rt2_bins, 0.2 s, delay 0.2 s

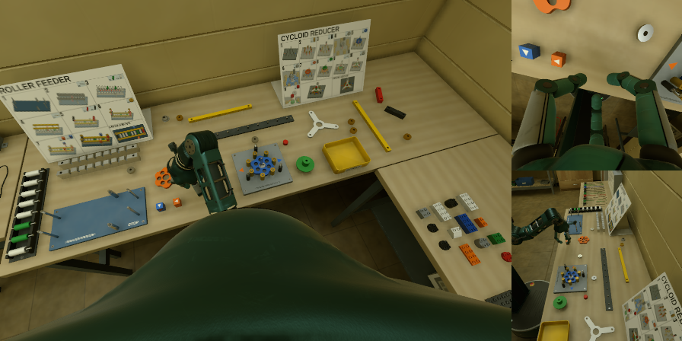R 430 174 102, 0 0 -100, -1 -100 0, 37, tips 0 -27 153, 23 13 153, -23 13 153. Base. Camera 95 -4 792, 48 -4 -88, -8 -100 0

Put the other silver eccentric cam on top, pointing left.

0 128 128 127 128 128 128 191 128 128 128 128 128 128 128 128 128 128 128 128
